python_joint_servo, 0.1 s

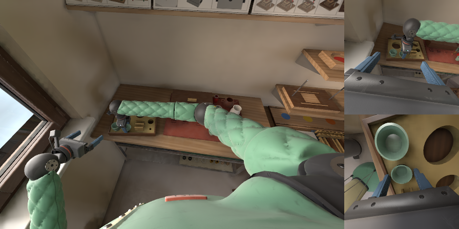R joints 51 8 -81 78 52 -85 -8, 708 176 52, -1 0 -100, 97 -24 -1, 64. L joints -20 12 15 141 43 -67 -23, 532 297 286, 78 -37 -50, -43 -90 0, 110. Torso joints 915. Base. Head -13 52. Camera 133 -13 867, 59 -14 -79, -22 -97 0
right.servo_j([0.896, 0.131, -1.409, 1.356, 0.906, -1.481, -0.132])
right.gripper.move(0.064)
left.servo_j([-0.352, 0.205, 0.255, 2.461, 0.744, -1.166, -0.409])
left.gripper.move(0.110)
torso.move(0.915)
base.move(0.000, 0.000, 0.000)
head.move(-0.226, 0.909)

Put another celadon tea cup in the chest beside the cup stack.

right.gripper.move(0.062)
head.move(-0.224, 0.908)
